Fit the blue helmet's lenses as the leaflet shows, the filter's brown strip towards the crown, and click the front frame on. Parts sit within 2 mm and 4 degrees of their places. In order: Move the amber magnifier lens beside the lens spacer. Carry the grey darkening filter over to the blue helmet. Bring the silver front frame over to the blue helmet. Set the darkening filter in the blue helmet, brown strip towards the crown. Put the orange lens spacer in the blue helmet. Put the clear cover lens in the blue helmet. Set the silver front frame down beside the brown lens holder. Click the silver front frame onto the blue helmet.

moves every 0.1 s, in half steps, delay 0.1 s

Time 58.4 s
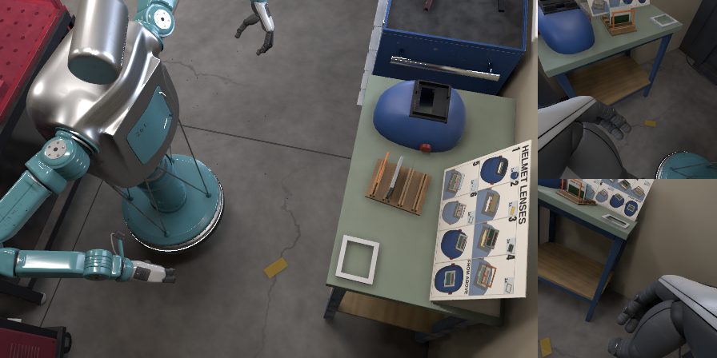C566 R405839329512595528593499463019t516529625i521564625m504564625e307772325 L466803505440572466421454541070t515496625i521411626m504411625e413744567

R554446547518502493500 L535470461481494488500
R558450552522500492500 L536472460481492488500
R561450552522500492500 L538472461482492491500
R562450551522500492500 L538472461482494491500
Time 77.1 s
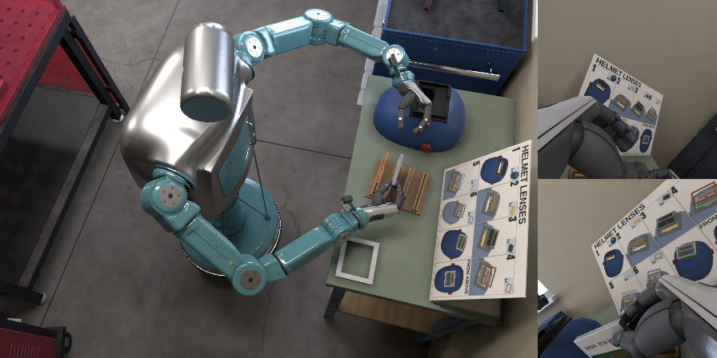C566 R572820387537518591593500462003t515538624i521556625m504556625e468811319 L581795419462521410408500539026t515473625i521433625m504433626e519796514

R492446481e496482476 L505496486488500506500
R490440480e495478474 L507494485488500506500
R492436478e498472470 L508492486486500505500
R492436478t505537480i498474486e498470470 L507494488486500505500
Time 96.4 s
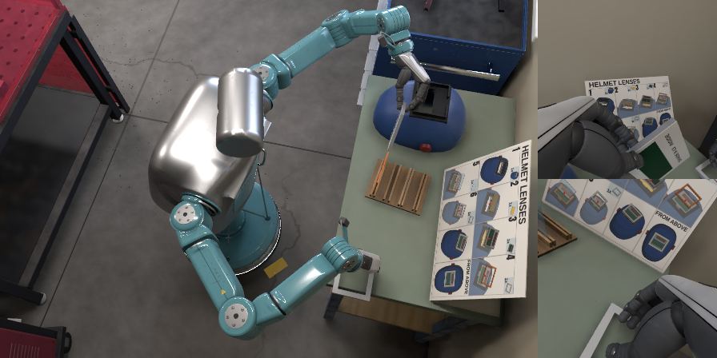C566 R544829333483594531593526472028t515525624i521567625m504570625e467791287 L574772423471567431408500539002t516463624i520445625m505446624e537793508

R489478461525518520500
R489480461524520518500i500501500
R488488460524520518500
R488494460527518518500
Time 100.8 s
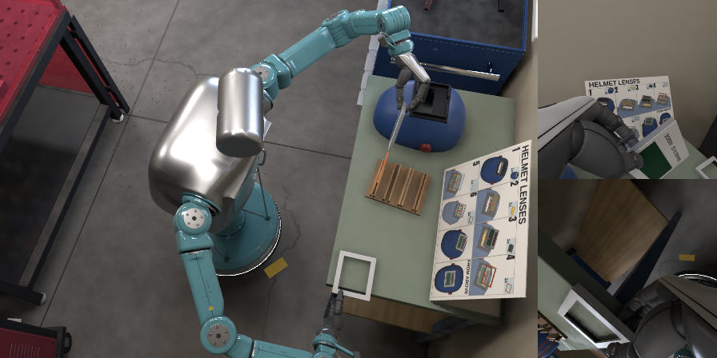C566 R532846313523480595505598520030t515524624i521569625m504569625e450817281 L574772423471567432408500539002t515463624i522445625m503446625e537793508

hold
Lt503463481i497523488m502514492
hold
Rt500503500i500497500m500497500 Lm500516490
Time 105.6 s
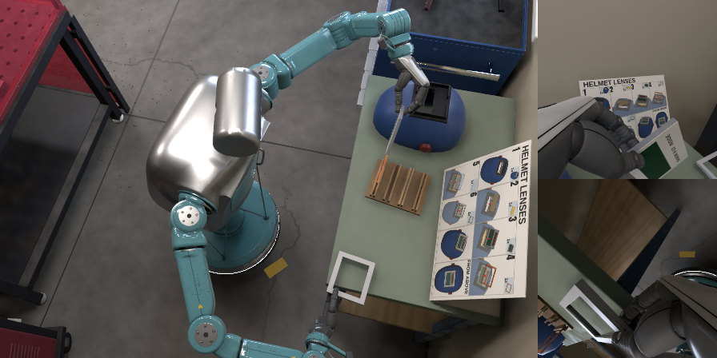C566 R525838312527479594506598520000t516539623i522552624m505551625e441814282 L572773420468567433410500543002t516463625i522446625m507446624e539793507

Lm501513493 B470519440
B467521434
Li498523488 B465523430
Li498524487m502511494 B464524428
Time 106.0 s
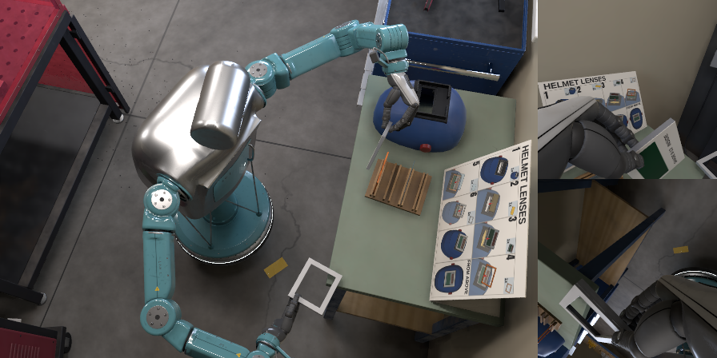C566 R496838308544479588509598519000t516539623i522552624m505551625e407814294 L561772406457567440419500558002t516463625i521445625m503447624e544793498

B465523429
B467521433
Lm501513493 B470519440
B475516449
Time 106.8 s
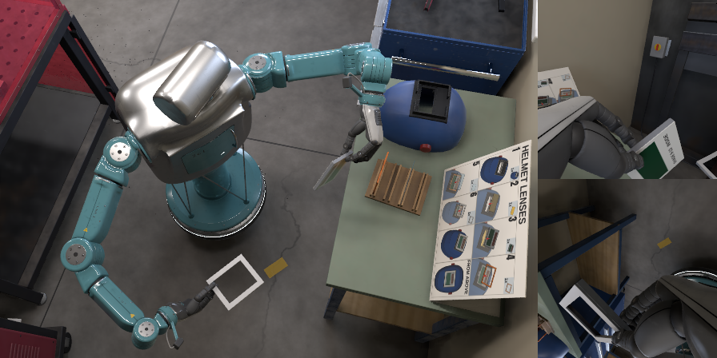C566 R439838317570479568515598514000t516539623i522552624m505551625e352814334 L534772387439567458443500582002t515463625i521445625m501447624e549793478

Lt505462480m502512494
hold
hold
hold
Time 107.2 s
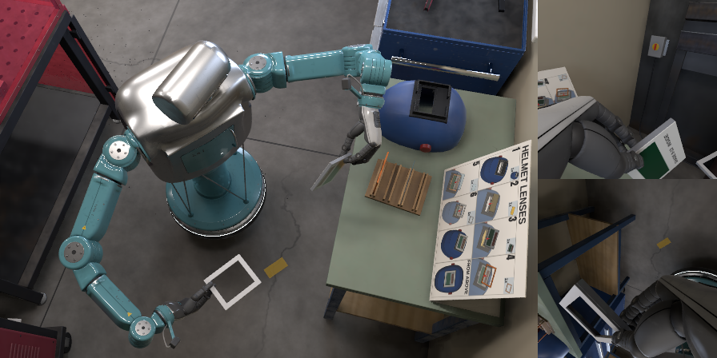C566 R439838317571479568515598514000t516539623i522552624m505551625e351814335 L534772386438567458444500583002t515463625i521445625m502446624e549793478

hold
R515514497509510505500 L493504499
R532528492518520509500 L484510501500502500500
R539536489521524512500 L474520500501504498500
R539536489521524512500 L462528501501508498500
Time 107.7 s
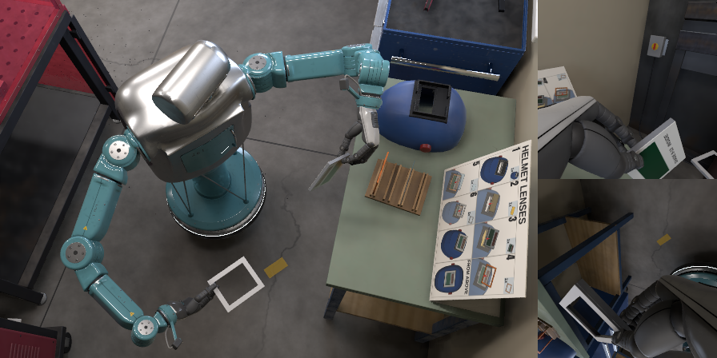C566 R442841316576478561513597520000t516539623i522552624m505551625e352815335 L532774386438567459444500583002t515463625i521445625m502446624e549794479

R537536491521524512500 L449536501501510498500
R536538490523526513500 L442540500502510497500
R532538492524526511500 L439542501502508497500
R529536492524524511500 L440544499500508497500
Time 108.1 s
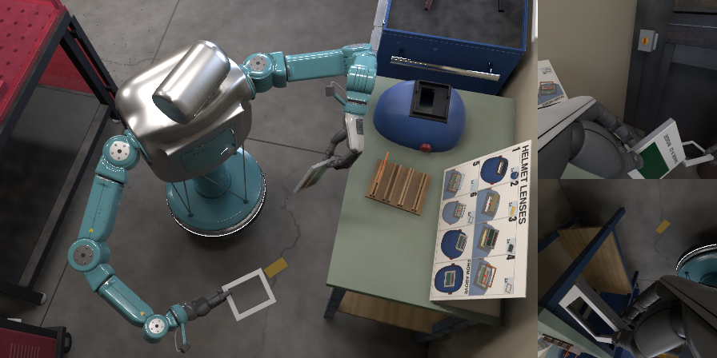C566 R451849313587476542509594534000t516539623i522552624m505551625e355819335 L522781387437569463449500586002t515463625i521445625m502446624e549796480

R529538492524524511500 L447550500500508497500
R531540493524524511500 L456554499501508496500
R528542494524524511500 L465560496499506494500
R525540494524524511500 L475566493499504494500
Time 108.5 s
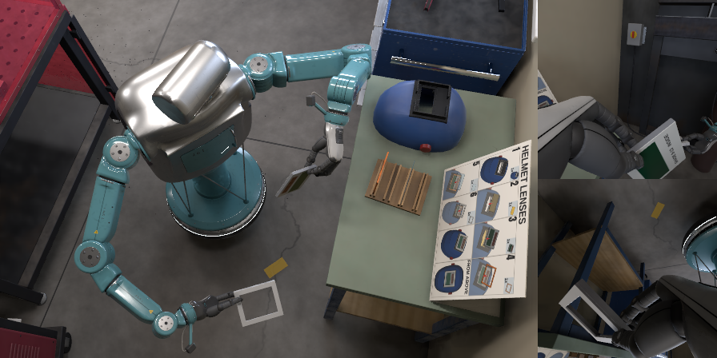C566 R457857311595478522509587549000t516539623i522552624m505551625e358823335 L510792387438571467454501589002t515463625i521445625m502446624e549800482

R524542496525524510500 L481570493498502496500t504462480
R524542496525524510500 L482574494496502495500e495514519
R521544496525524510500 L484574495498500493500
R517544498527524511500 L485570496498500493500
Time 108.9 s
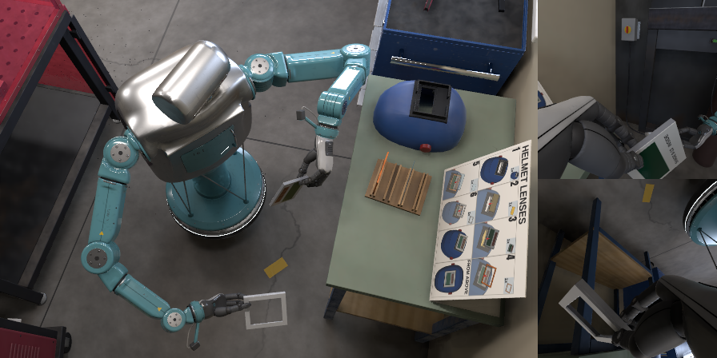C566 R463867308599483501513577562000t516539623i522552624m505551625e361827336 L506807385440573467456504590002t515463625i521445625m502446624e549804485

R514546498527524511500 L486570495496502495500
R514544498525526510500 L486572495496502495500
R513544500527526508500 L485574493496500495500
R512546501528524509500 L483574492498500493500
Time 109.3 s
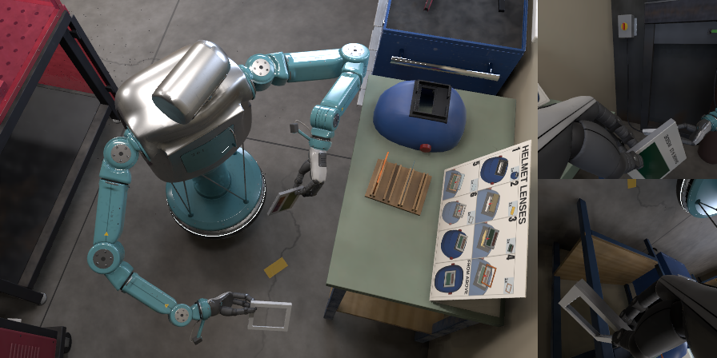C566 R466876307598492480520565574000t516539623i522552624m505552625e362831337 L503823384443575466457508590002t515463625i521445625m502446624e548808487

R510548500528524509500e512512504 L482574494498500493500
R508548503528524509500 L484574495498500493500
R505548506528524506500 L484574498498502493500
R504550508528526506500 L487572500499502494500
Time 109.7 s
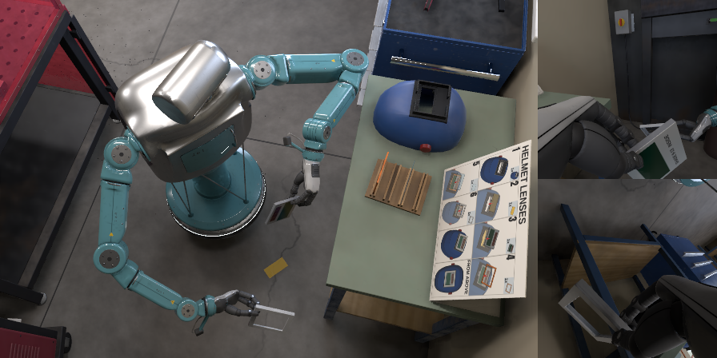C566 R468887306592505462531550581000t516539623i522552624m505552625e365835339 L499839382447577465458512590002t515463625i521445625m502446624e547815487

R501550508528526509500 L492572507501500493500
R503548510528524509500 L495572514501498493500
R501550511528524506500 L497572518503498492500e491520511
R499550512528526506500 L498572519503498492500
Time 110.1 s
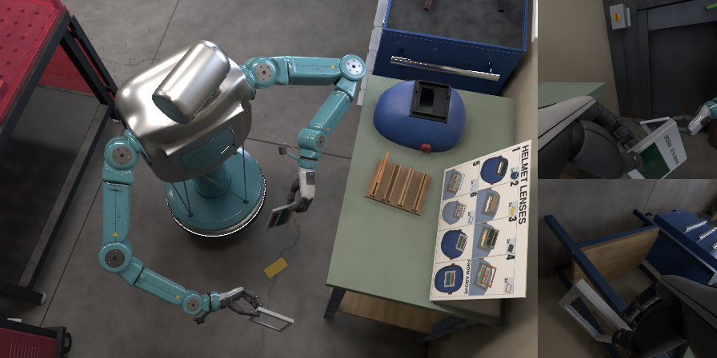C566 R469899308583519448544534583000t516539623i522552624m505552625e366839341 L497855384451580465459514590002t515463625i521445625m502446625e545822488

R497550513528526506500 L501572518503498492500
R498548516528526506500 L499572517503498492500
R497550518528528506500 L499572517503498492500
R495550519528528506500 L500572520505500491500
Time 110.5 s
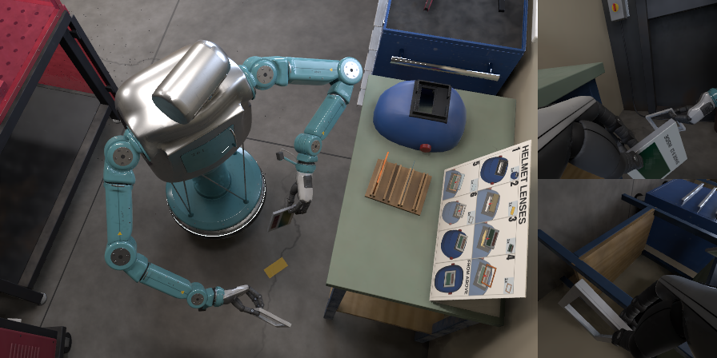C566 R468910310571535439558519579000t516539623i522552624m505552625e368845344 L497871388456583467459514590002t515463625i521445625m502446625e543827490

R491550521528526506500t504537479i497479489m500489494 L501574521505500491500t504463480m503513493
R490550523528526506500 L500574520503498492500
R489550524526528505500 L498574519503498492500e484528505
R488550526526528505500 L497572518503498492500m499516490
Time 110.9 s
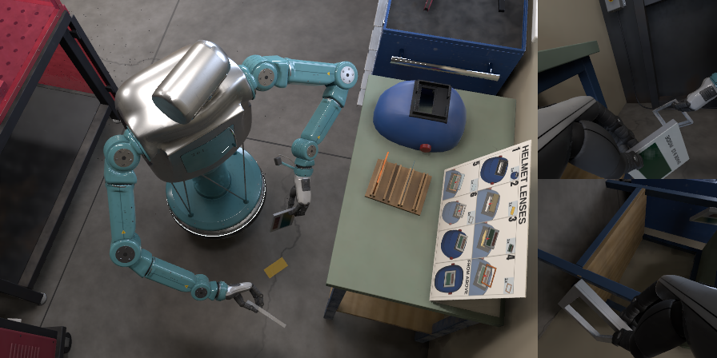C566 R466922314556551435573507568000t516539623i522552624m505552625e369850349 L497887392461587469459514590002t515463624i521446625m506445625e539834493

R488550529526528505500 L497570518503498492500
R486548527526528505500 L497572520503498492500
R484546531526528505500 L497572520505500494500m502514492
R483546532526530505500 L500570520506500492500
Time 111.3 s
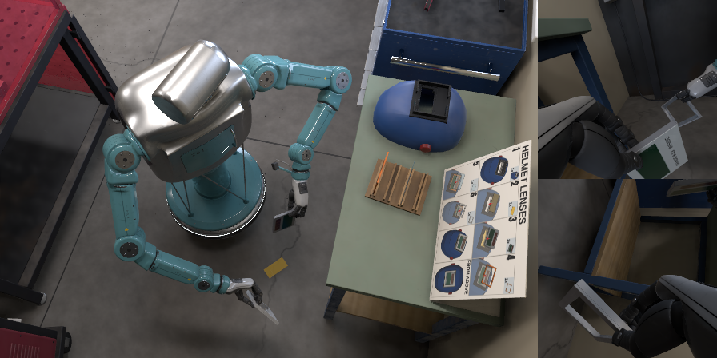C566 R463933320540566437586498552000t516539623i522552624m504552625e369857355 L497903396467590470459514590002t514463624i521446625m502446624e535840494

R485546536525530504500 L498570522506498492500
R482544537525530504500 L496570522506498495500m499517491e480528500
R479542537524530506500 L492568524510498497500
R478540538524530506500 L490568525511498499500
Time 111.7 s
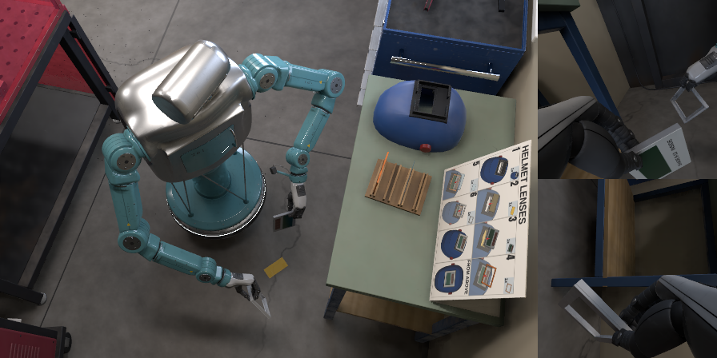C566 R458943328524579444595493530000t516539623i522552624m504552625e369864364 L496918401471592474459512590002t514463624i521446625m506445625e530847495

R478538538524530506500 L489568527511498499500t507462480m503514493
R477538540522530504500 L490568525510498497500
R475538542522532504500 L489568524511498499500
R476538544521532506500 L489568524511498499500i498522488m497518489
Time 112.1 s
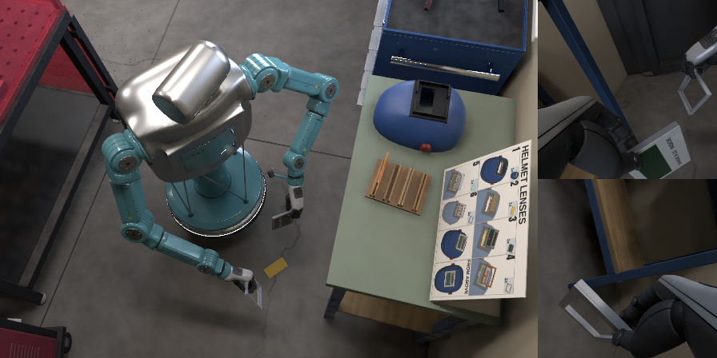C566 R453952337509589455599493507000t516539623i522552624m504552625e369870375 L494933406473594481458506590002t514463624i521446624m508445625e525853494

R477536546521532506500 L490568523511498499500e477524487
R475534549521532506500 L489570524511498499500e475524486
R475532549518532506500 L489568524511498499500t508462479m500516491e473526486
R475530549518532506500 L486568527511500499500m501514492e469526488
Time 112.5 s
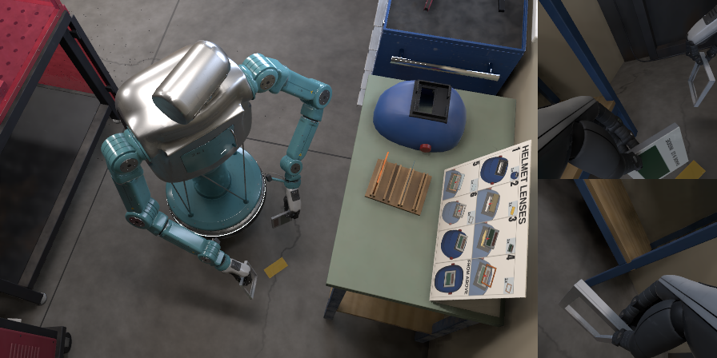C566 R447961347496595470598498482000t516539623i522552624m504552625e370874388 L492949412474596489456498590002t513463624i521446624m504446624e519858492

R474530550518532506500 L488566526510498500500e465526486
R472528552517534508500 L487566523511498499500m500516491e465526483
R473528555517534508500 L487568523511498499500e463528479
R471526554517532508500 L490568523511498499500e460526477
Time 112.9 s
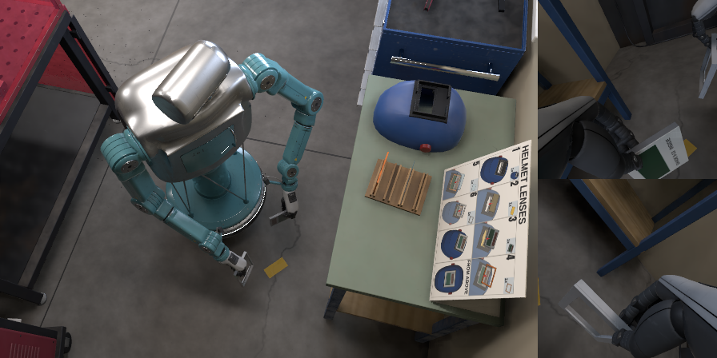C566 R441967359486598485591507459000t516539623i522552624m504552625e373876402 L489963418475597497455491589002t514463624i521446624m505446624e512864489

R470522552514532508500 L493560522510498497500e462522478
R470522555513534510500e508496542 L493550519508500499500
R470520555513534510500e499498527 L493536515506500499500
R471518551511530509500e495498519 L497522508
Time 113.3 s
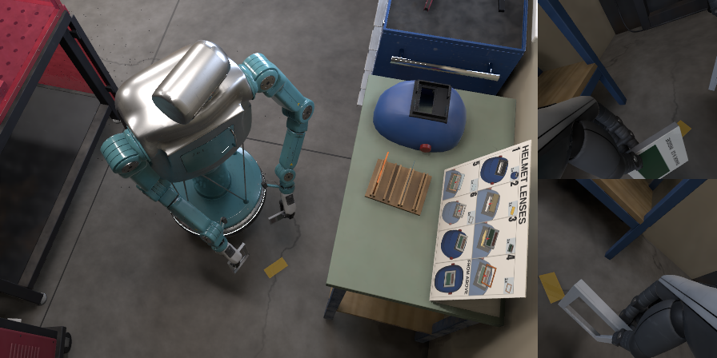C566 R434972371478598501578518439000t516539623i522552624m504552625e376876413 L487977423475597503455485588002t514463624i521446624m505446624e503869484

R481510534506518505500e497498510 L498510503
Re500500503
R500502500502502501500 Lt509462479
hold
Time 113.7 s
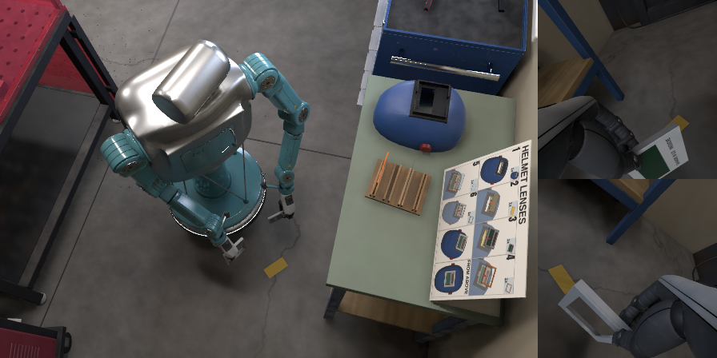C566 R430975379475597509567524430000t516539623i522552624m504552625e375875416 L487980424476597504454485588002t514463624i521446624m505446624e500871483

hold
hold
L502500501502500501500
hold
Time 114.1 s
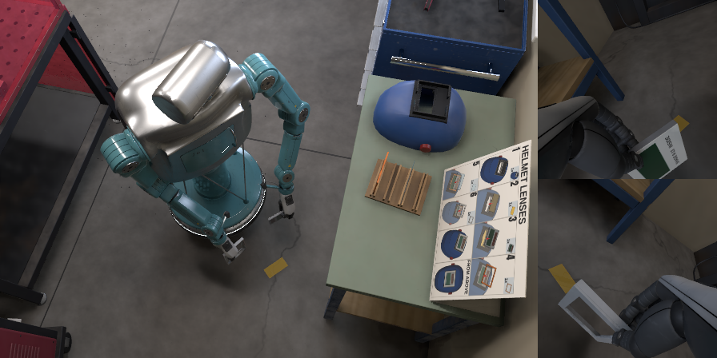C566 R430975379475596510567524430000t516539623i522552624m504552625e376875415 L487980424476597504454485588002t515463624i521446625m505446624e500871483

R500498497
hold
R500500500
hold
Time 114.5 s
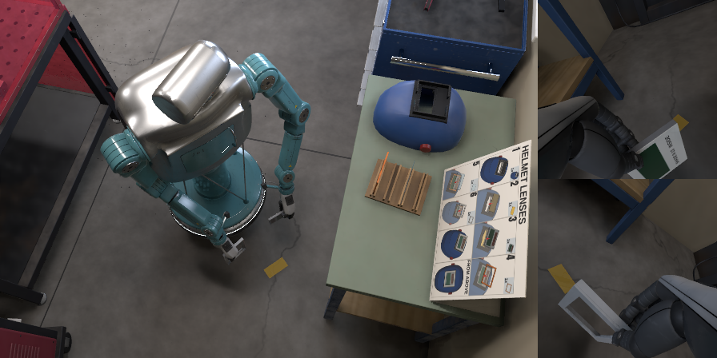C566 R430975378475596510567524430000t516539623i522552624m504552625e376875415 L487980424475597505454484588002t515463624i521446625m505446624e501870482

hold
R501502498e496504495 L499504502
R500512500e488514486 L498514503e483518512
R499526502e488528486 L496528502e475534519
R499538502e495538494 L498540503e475546516
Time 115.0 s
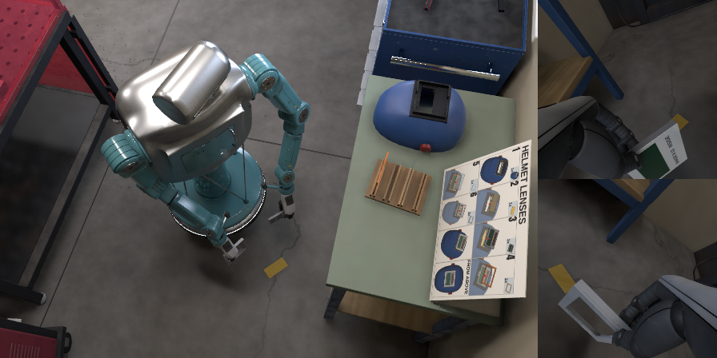C566 R430976378475596510567524430000t516539623i522552624m504552625e375877414 L487981424475597505455484588002t515463624i521446625m505446624e500872483

R499550502e503542492 L499550502500500500500e474550508
R499552502502500501500e502542484 L499552502e476550502
R500546500e496542482 L499546502e483546502
R500542500e494542488 L502540501e491542505
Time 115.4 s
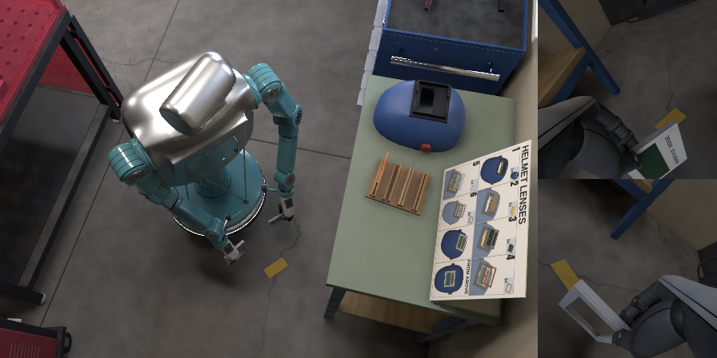C566 R429986379474596510567525430000t516539623i522552624m504552625e375885411 L486992425475597505455483588002t515463624i521446625m505446624e494882485

R502542501e499540494 L500542500e489544501
R500542500e500540497 L498542499e490542500
R500540500e498540499 L500540500e490542503
R500538500e495540496 L501538498e492540504
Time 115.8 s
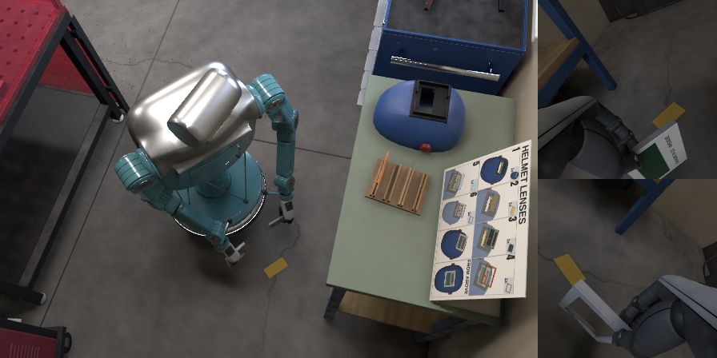C566 R429995379474596511567526430000t516539623i522552624m504552625e375894410 L486999425475597506455483588002t515463624i521446625m505446624e492892485

R500540500e494540488 L501538498e493540502
R501540498e493540482 L501538498e492540501
R501540498498500499500e494540488 L501538498e490540500
R501534498e494538495 L501536498e490538503
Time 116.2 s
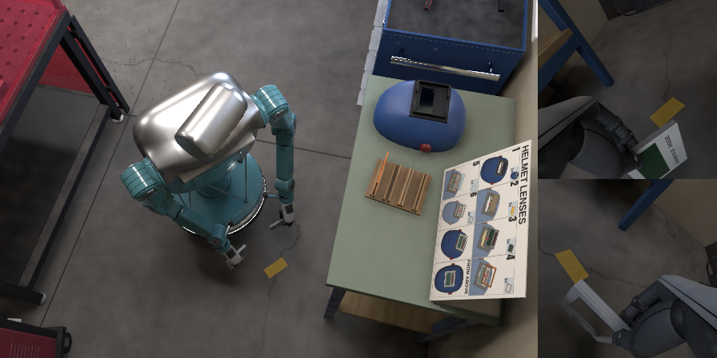C566 R430999379474596510567525430000t516539623i522552624m504552625e374903407 L486999425475597505455484588002t515463624i521446625m505446624e490900485

R502524497e491536498 L502526497e493534509
R502512497e494520501 L502512497498500499500e491520508
R502502497498500499500 L502502497
L500498497
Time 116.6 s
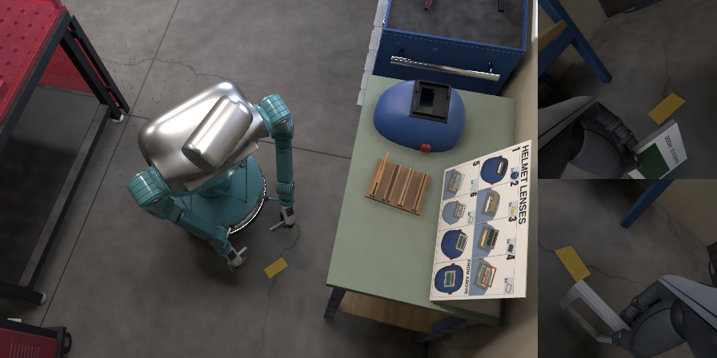C566 R430999378475596510567525430000t516539623i522552624m504552625e372910407 L487999424476597505455484588002t515463624i521446625m505446624e488907487

hold
hold
hold
B506500500
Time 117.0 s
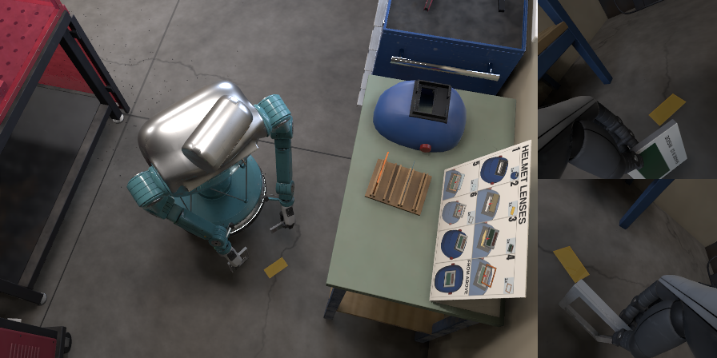C566 R430999378475596509567524430000t516539623i522552624m504552625e372910407 L487999424476597505455484588002t515463624i521446625m505446624e488907487

B519500500
Lt509461479 B534501500
B546502501
B552502501
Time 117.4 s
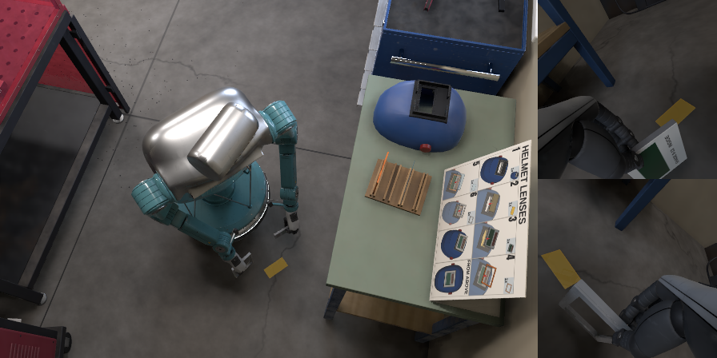C566 R436999370475596509567524430000t516539623i522552624m504552625e377910401 L493999415476597505454484588002t516463624i521446625m505446624e493907480

B552501500
B545501500
B532501500
B516501500
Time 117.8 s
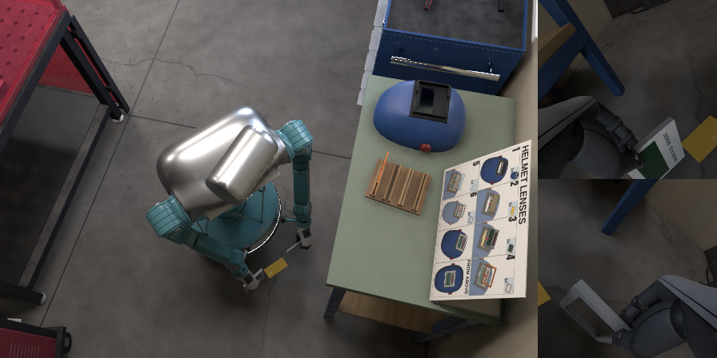C566 R449999352475596509567524430000t516539623i522552624m504552625e390910383 L506999398476597505454484588002t517463625i521445625m505447624e506907462

R499500502
hold
hold
hold
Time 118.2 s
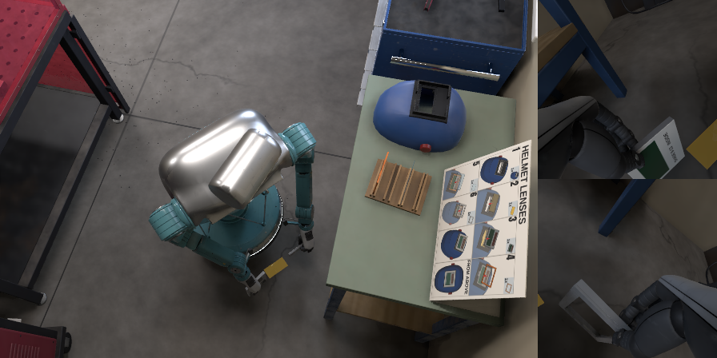C566 R450999351475596509567524430000t516539623i522552624m504552625e393910379 L507999397476597505454484588002t517463625i521445625m505447624e508907459

hold
R499504502 L500502500
R499508504502502501500 L498504499
R498512506503504502500 L498510499
R497518508503506502500 L496514499502502501500t506461479m500513492
